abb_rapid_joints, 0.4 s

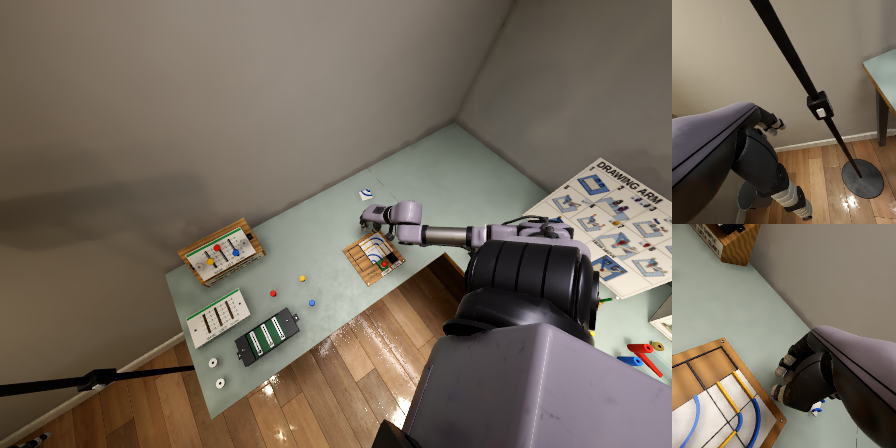R joints -39 46 105 18 -27 33, 300 -482 63, 1 1 -100, 100 -9 1, 11, tips 15 33 124, 22 60 126, 5 60 125, -11 40 66, -27 38 59. L joints 23 23 87 24 -73 -1, 592 424 213, 0 0 -100, -100 0 0, 96, tips 15 12 123, 26 -105 124, 5 -106 125, -16 -106 122, -40 -102 103. Torso joints 647. Base. Camera 193 -56 882, 24 -40 -88, -86 -52 0
T_ROB_R: MoveAbsJ [-39.2,45.8,104.5,17.9,-26.7,33.2], vmax, fine, tool0;
T_ROB_R: g_MoveTo 11.5;
T_ROB_R: Set_thumb [15.0,33.3,124.0];
T_ROB_R: Set_index [21.6,59.8,125.5];
T_ROB_R: Set_middle [5.0,59.7,125.4];
T_ROB_R: Set_ring [-11.3,40.3,65.8];
T_ROB_R: Set_little [-27.1,37.9,59.1];
T_ROB_L: MoveAbsJ [22.7,23.3,87.1,23.6,-73.0,-1.2], vmax, fine, tool0;
T_ROB_L: g_MoveTo 96.0;
T_ROB_L: Set_thumb [15.0,12.0,123.1];
T_ROB_L: Set_index [25.9,-105.4,124.4];
T_ROB_L: Set_middle [5.0,-106.2,125.3];
T_ROB_L: Set_ring [-16.1,-106.4,121.7];
T_ROB_L: Set_little [-39.7,-102.0,103.2];
Set_torso [647.1];
Set_base [0.0,0.0,0.0];

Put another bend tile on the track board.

T_ROB_R: MoveAbsJ [-30.1,57.3,90.9,71.7,-24.8,-21.7], vmax, fine, tool0;
T_ROB_R: g_MoveTo 11.3;
T_ROB_R: Set_thumb [15.2,33.8,124.0];
T_ROB_R: Set_index [21.2,60.2,125.5];
T_ROB_R: Set_middle [5.0,59.8,125.4];
T_ROB_R: Set_ring [-11.4,40.2,65.9];
T_ROB_R: Set_little [-27.1,38.0,59.5];
Set_base [0.0,0.1,0.0];
